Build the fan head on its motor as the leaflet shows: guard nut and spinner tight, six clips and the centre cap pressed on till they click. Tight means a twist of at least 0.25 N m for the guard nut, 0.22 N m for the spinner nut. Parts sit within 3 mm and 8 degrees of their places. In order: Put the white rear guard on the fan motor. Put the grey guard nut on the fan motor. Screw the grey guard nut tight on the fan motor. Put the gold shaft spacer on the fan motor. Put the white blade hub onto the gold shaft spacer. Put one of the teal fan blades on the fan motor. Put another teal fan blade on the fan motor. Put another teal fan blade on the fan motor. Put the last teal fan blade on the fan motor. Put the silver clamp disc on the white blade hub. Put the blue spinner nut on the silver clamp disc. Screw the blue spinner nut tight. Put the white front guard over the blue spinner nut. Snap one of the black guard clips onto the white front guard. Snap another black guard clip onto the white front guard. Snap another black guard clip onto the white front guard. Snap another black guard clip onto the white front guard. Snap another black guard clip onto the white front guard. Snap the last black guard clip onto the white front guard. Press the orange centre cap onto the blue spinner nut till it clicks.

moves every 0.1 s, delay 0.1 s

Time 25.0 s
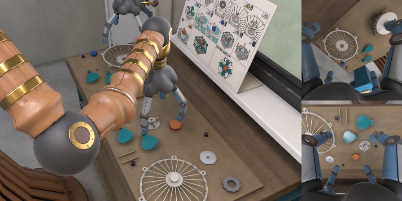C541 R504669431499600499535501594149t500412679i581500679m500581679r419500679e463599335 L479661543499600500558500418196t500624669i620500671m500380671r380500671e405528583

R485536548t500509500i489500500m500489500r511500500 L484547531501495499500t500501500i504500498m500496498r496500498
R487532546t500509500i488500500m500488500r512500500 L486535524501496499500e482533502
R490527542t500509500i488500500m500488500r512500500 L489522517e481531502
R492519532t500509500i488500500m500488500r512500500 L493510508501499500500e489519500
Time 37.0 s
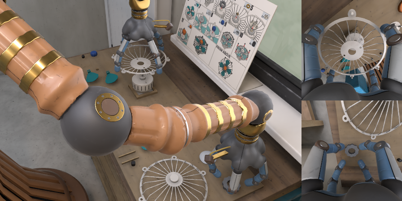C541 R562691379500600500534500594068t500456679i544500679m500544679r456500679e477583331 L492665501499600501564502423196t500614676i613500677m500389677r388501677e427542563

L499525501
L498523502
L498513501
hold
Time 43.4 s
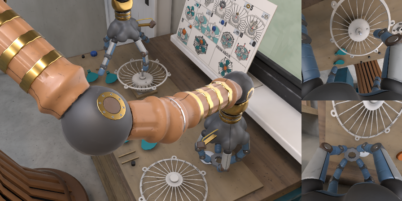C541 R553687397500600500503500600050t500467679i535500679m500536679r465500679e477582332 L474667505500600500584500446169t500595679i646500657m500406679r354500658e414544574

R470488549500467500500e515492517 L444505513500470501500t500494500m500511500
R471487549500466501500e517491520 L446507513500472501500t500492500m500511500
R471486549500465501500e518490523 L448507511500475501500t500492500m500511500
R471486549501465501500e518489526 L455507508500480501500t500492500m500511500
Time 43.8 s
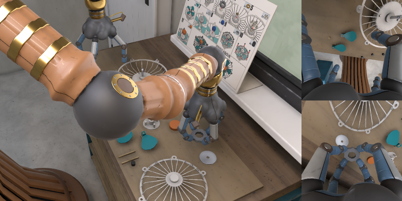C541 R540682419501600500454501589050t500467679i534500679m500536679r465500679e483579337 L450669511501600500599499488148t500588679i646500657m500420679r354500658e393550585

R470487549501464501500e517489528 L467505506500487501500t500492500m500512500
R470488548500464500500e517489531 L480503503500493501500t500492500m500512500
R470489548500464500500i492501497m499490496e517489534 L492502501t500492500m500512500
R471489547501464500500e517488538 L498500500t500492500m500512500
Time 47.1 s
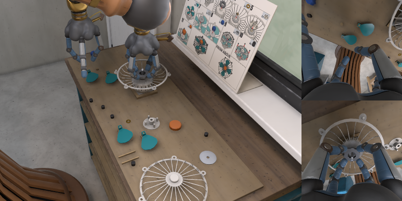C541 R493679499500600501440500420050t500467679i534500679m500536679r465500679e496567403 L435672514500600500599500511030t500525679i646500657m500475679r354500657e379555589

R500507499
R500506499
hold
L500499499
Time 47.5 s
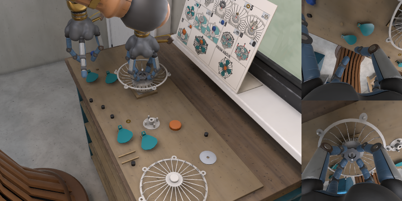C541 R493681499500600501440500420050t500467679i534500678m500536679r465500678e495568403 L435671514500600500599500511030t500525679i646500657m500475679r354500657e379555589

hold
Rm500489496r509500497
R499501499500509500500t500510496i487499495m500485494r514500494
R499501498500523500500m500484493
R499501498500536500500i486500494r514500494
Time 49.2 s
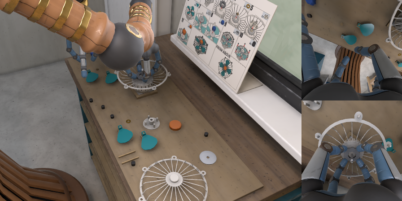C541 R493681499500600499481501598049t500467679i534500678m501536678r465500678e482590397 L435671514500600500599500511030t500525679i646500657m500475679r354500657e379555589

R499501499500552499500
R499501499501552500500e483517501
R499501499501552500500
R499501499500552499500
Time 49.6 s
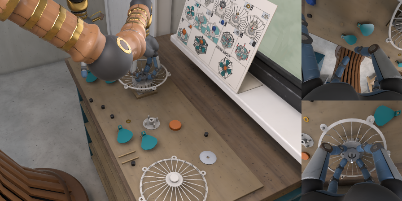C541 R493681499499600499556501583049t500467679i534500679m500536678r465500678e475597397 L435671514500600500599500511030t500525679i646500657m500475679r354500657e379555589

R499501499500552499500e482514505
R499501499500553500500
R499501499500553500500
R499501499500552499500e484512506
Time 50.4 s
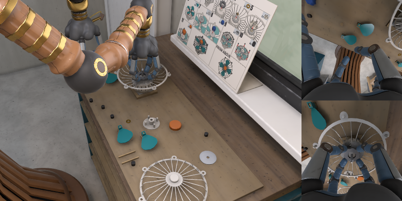C541 R493681499499600500582501443049t500467679i534501679m499536678r465500678e459610401 L435671514500600500599500511030t500525679i646500657m500475679r354500657e379555589

R500501498500549500500
R499501498500540499500
R499501499500529499500
R499501499500515500500e500500502
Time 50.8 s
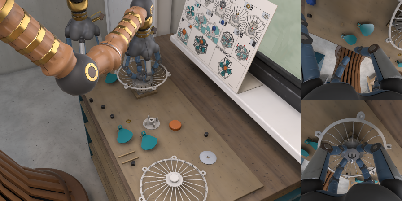C541 R493681499499600500529500404049t500467679i534500678m500536678r465500678e452613403 L435671514500600500599500511030t500525679i646500657m500475679r354500657e379555589

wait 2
Rr513500495
Rt500505498i494500498m500493498r506500498
R499500498t500499500i500500501m500500501r500500501
Ri501500500m500501500r499500500
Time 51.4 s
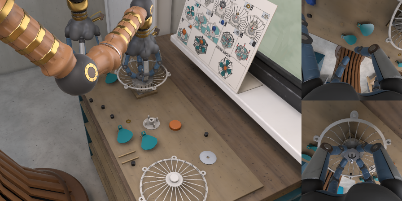C541 R493681499499600500522500402050t500466679i535500679m500536679r465500678e452613403 L435671514500600500599500511030t500525679i646500657m500475679r354500657e379555589

Rt500498500i501500500m500502500r498500500
Rt500498499i502500499m500502499r498500499
R499500499500498500500t500497500i503500500m500504500r497500500
R499500499500488500500t500493500i507500500m500508501r494500500
R500500498501475500500i505500500m500509501
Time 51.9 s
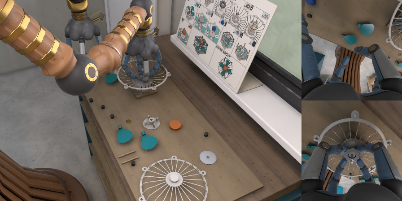C541 R493681500499600500525500403056t500463679i538500679m500539678r462500678e452613403 L435671514500600500599500511030t500525679i646500657m500475679r354500657e379555589

R500499498501461500500t500496500m500509501r497500500
R500498498500452500500m500501500e517490495
R499498498500448500500m500497500
R499498498500447500500e520487495
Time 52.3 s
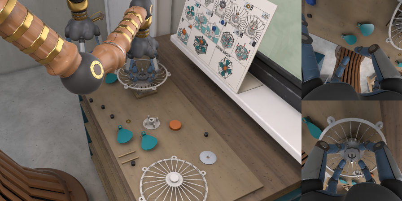C541 R493681499500600500577500436069t500458679i542500679m500546679r458500678e456611401 L435671514500600500599500511030t500525679i646500657m500475679r354500657e379555589

R499498498500448500500m500497500
R500498498500448500500
R500499499500447501500e521484498
R501499499500447501500
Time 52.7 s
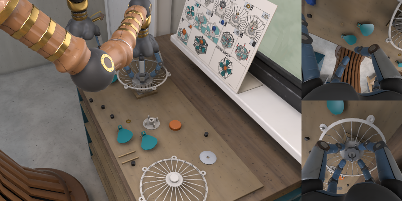C541 R493681499501600500599499513065t500458679i542500679m500543679r458500678e464607399 L435671514500600500599500511030t500525679i646500657m500475679r354500657e379555589

R501499499500448501500
R499499499500448501500e520482500
R500498498500448501500
R500498498500448501500
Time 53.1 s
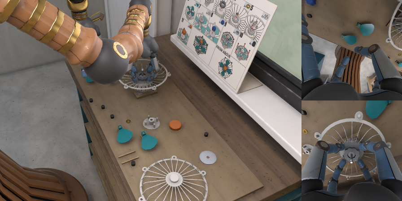C541 R493681499500600499559500581065t500458679i542500679m500542679r458500678e472600397 L435671514500600500599500511030t500525679i646500657m500475679r354500657e379555589

R499499499500448501500e518480502
R499499499500448500500
R500499498500448500500
R499499498500449501500e515481504
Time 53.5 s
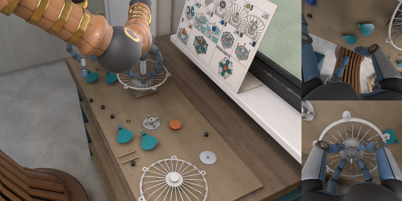C541 R493681499501600499483501599065t500458679i542500679m500542679r458500678e480592397 L435671514500600500599500511030t500525679i646500657m500475679r354500657e379555589

R500498499500450501500
R500498499500451501500
R499499499500451501500e512481506
R499499499501451500500
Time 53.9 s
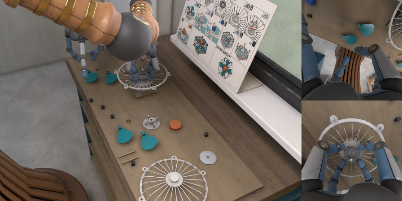C541 R493681499500600499419500559065t500458679i542500679m500542679r458500678e486584398 L435671514500600500599500511030t500525679i646500657m500475679r354500657e379555589

R500499499501458500500
R500499498500468500500
R500499498500481500500
hold
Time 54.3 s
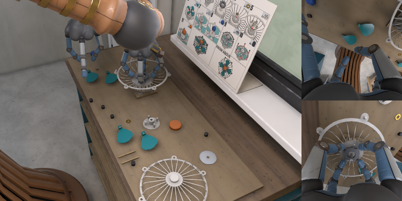C541 R493681499501600500400501505065t500458679i542500679m500542679r458500678e490578400 L435671514500600500599500511030t500525679i646500657m500475679r354500657e379555589

hold
Rt500501500i499500500m500499500
R499500498t500505500i495500500m500495500r506500500
R499500498500500500500r509500500
Rt500505500i495500500m500495500r504500500
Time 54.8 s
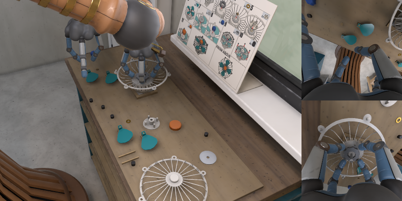C541 R493681499500600500400500503063t500459679i541500679m500541679r459500678e491577399 L435671514500600500599500511030t500525679i646500657m500475679r354500657e379555589

Rt500505500i495500500m500495500r504500500
R500500499500502500500i495500500m500495500r499500500
R499499499500513500500t500502499i498500499m500498499r504500499e498502503
R499499499500527500500t500504498i494500497m500494497r508500497
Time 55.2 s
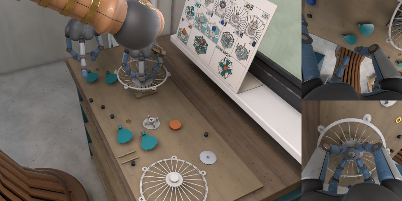C541 R493681499500600500400500504052t500464679i536500679m500536679r463500679e490577400 L435671514500600500599500511030t500525679i646500657m500475679r354500657e379555589

R499500499500539500500t500505497r509500497
R499499499500547500500t500506497i493501497m499493497r508499497e490515498
R499499499500550500500t500506498m499493498
R499499499500551500500
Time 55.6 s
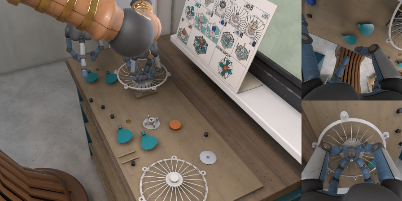C541 R493681499500600500417500556051t500465678i535500678m501535678r465500678e487582398 L435671514500600500599500511030t500525679i646500657m500475679r354500657e379555589

R499499499500551500500e487517499
R499500499500551499500
R499500499500551499500
R499499499500551500500e485516501
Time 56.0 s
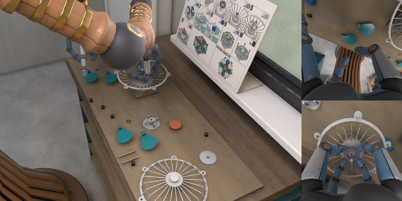C541 R493681499500600500481500598050t500465679i535500678m501535678r465500678e481590397 L435671514500600500599500511030t500525679i646500657m500475679r354500657e379555589

R499499499500551500500
R499500499500551499500
R499499499500551499500e483515503
R499499499500552500500
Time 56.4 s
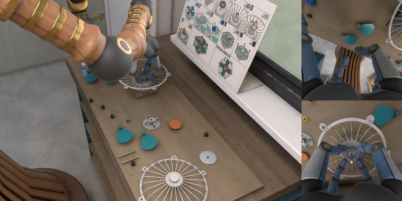C541 R493681499500600500556500583050t500465679i535500678m500535678r465500678e474599397 L435671514500600500599500511030t500525679i646500657m500475679r354500657e379555589

R499500499500553500500e483513505
R499500499500554499500
R499500499500554499500
R499499499500553500500e483511506
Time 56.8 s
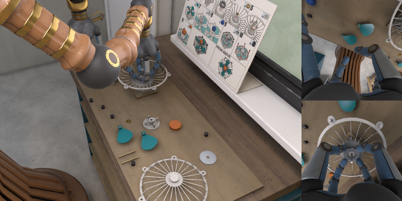C541 R493681499500600500599501516050t500465679i535500678m500535679r465500678e466605398 L435671514500600500599500511030t500525679i646500657m500475679r354500657e379555589

R499499499500552500500
R499499499500552499500e485509507
R499499498500552499500
R499499499500552499500
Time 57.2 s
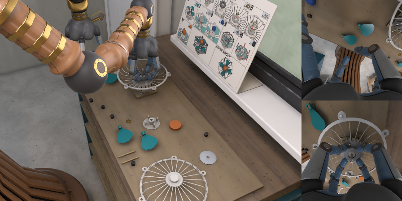C541 R493681499499600500580501440050t500465679i535500678m500535679r465500678e458610401 L435671514500600500599500511030t500525679i646500657m500475679r354500657e379555589

R499499499500547499500e489504507
R499500499500536500500i494501499m497493497
R499500499500524500500
hold
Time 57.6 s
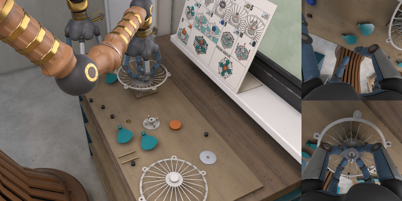C541 R493681499499600500523500403050t500466679i534500678m501535678r466500678e452613403 L435671514500600500599500511030t500525679i646500657m500475679r354500657e379555589

R499500499500502499500
hold
hold
Rt500503499i497500499m499496499r504500499
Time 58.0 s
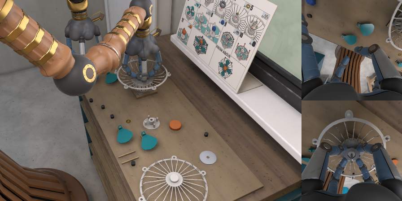C541 R493681499500600500512500401049t500466679i534500679m500534678r466500678e451614403 L435671514500600500599500511030t500525679i646500657m500475679r354500657e379555589

R499499499t500501500i499500500m500499500r501500500
Rt500499500i501500500m500501500r499500500
R499499499500497500500t500498500i502500500m500502500r498500500
R499500499500486500500t500498500i502500500m500502500r498500500
R499500498501472500500t500497500i503500500m500503500r497500500
R499499498501460501500t500495500i506499500m500506500r495500500e515492496
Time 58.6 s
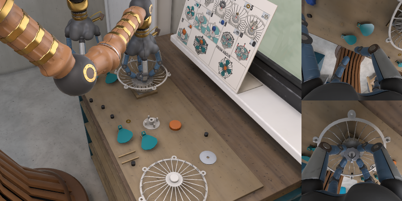C541 R493681499500600500522500402054t500463679i537501679m500537679r464500678e451613403 L435671514500600500599500511030t500525679i646500657m500475679r354500657e379555589

R500499499500452501500i506499500m502507500
R501499499500448500500t500497500i504499500m501505500r496500500
R500499499500448500500i501500500m500501500e520489496
R500498499500448500500
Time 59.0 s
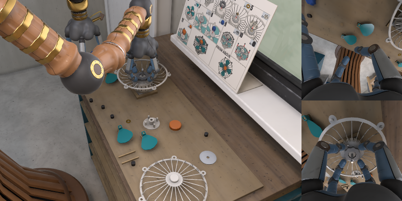C541 R493681499500600500579500439065t500459679i543500679m500543679r459500678e457611401 L435671514500600500599500511030t500525679i646500657m500475679r354500657e379555589

R500498498500448501500
R500498499500448501500e520484498
R500499499500448501500
R500499498500449501500e521483499
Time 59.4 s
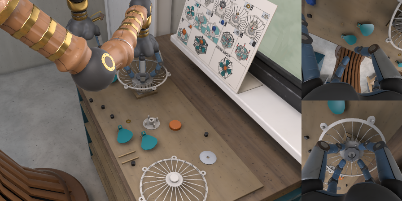C541 R493681499500600500599500515064t500458679i542500679m500542678r458500678e465605398 L435671514500600500599500511030t500525679i646500657m500475679r354500657e379555589

R499499498500449501500
R500498499501448500500e519482500
R500499499500448500500
R500499498500448501500
